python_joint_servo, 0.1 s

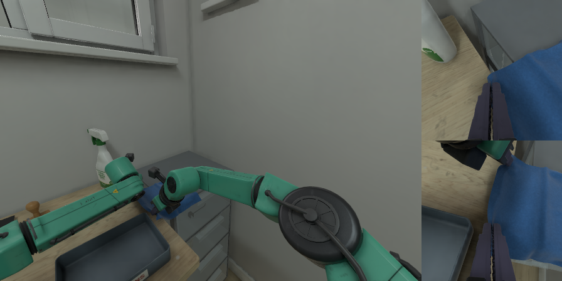R joints 109 -4 -127 51 -40 36 -15, 583 182 913, 39 51 -77, 80 -60 0, 2. L joints 90 44 -92 80 55 -66 -117, 689 292 913, 61 20 -76, 31 -95 0, 2. Torso joints 649. Camera 148 0 1323, 94 -2 -34, -2 -100 0
right.servo_j([1.899, -0.077, -2.211, 0.886, -0.704, 0.630, -0.266])
right.gripper.move(0.002)
left.servo_j([1.565, 0.769, -1.610, 1.395, 0.958, -1.144, -2.050])
left.gripper.move(0.002)
torso.move(0.649)

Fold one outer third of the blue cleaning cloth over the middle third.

right.gripper.move(0.000)
left.servo_j([1.564, 0.764, -1.610, 1.384, 0.959, -1.139, -2.055])
left.gripper.move(0.000)
